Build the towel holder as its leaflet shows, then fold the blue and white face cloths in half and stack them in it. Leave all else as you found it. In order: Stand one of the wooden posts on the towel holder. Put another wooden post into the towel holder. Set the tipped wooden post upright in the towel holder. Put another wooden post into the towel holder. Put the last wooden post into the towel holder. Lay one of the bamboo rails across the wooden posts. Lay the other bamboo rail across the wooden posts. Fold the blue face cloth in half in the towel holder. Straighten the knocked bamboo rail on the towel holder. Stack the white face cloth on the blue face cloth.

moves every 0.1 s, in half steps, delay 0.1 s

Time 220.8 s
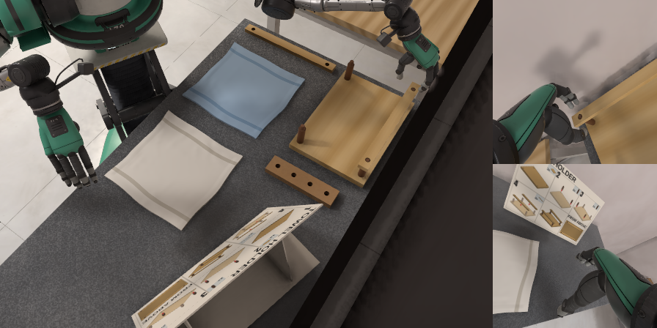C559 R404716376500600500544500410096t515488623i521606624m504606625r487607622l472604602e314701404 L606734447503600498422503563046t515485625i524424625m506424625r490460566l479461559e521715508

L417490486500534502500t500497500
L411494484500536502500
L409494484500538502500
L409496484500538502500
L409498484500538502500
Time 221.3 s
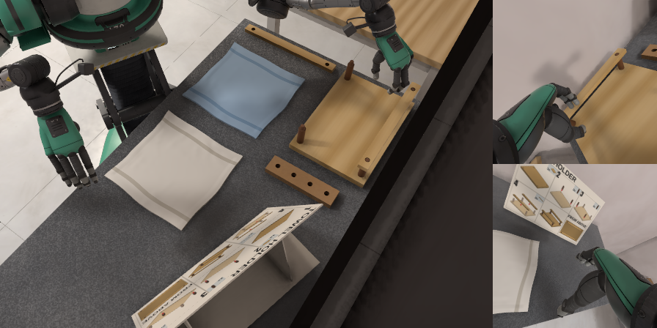C559 R404716376500600500544500410096t515488623i521606624m504606625r487607622l472604602e314701404 L584732443503600498445504584043t515483625i524424625m506424625r490460566l479461559e517723516

L411498484500538502500
L413496484500538502500
L413496484500538502500
L411498486500538502500
L411498486500538502500
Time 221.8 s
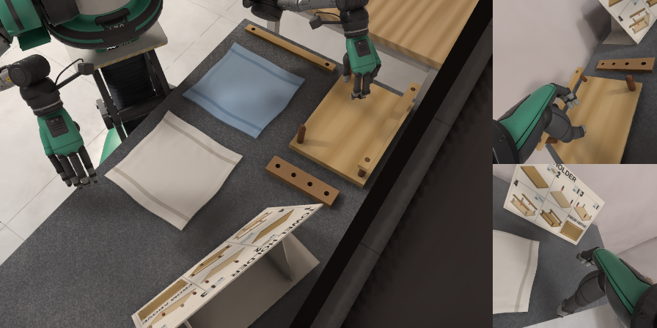C559 R404716376500600500544500410096t515488623i521606624m504606625r487607622l472604602e314701404 L561731439502600497475503597043t515483625i524424625m506424625r490460566l479461559e513729519

L413498486500536502500
L411496486500536502500
L413496486500538502500
L417502488500538502500
L425508489500538502500
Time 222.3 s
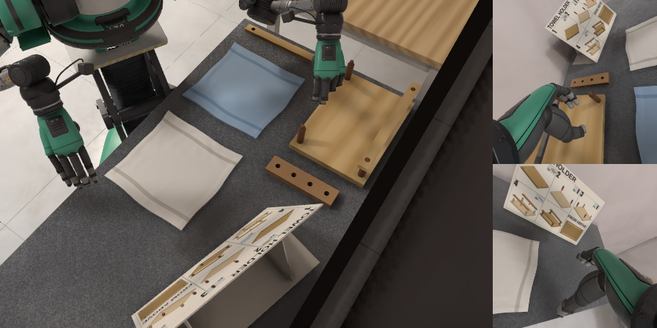C559 R404716376500600500544500410096t515488623i521606624m504606625r487607622l472604602e314701404 L539730435501600497508503600043t515483625i524424625m506424625r490460566l479461559e511732519

L431512489500538502500e491514487
L435514488500536502500e491514483
L435514488500536502500
L437512490500536500500
L437512492500538500500e499500492
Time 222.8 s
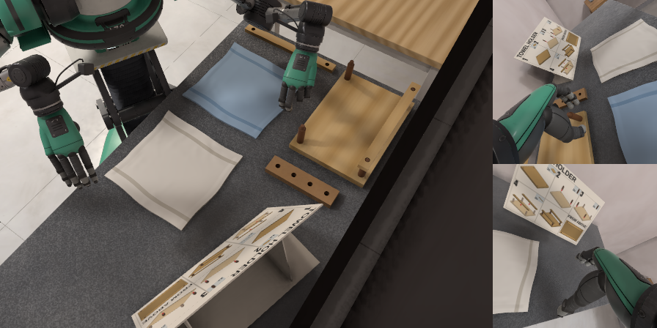C559 R404716376500600500544500410096t515488623i521606624m504606625r487607622l472604602e314701404 L522734432500600497540503592043t515483625i524424625m506424625r490460566l479461559e509735516

L437512492500538502500e508490501
L439512490500536502500e508490499
L441514492500536500500
L439512490500536500500
L435512490500536502500e503498484
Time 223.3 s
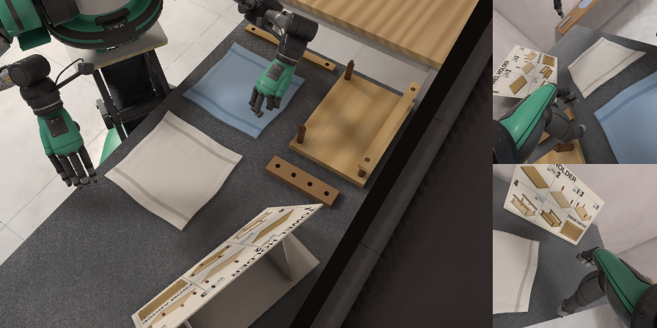C559 R404716376500600500544500410096t515488623i521606624m504606625r487607622l472604602e314701404 L505737430499600498568502573043t515483625i524424625m506424625r490460566l479461559e510734514

L437510490500536502500e509488487
L439512494500534500500
L447510494500530500500
L453510493500526502500
L466506494500520502500
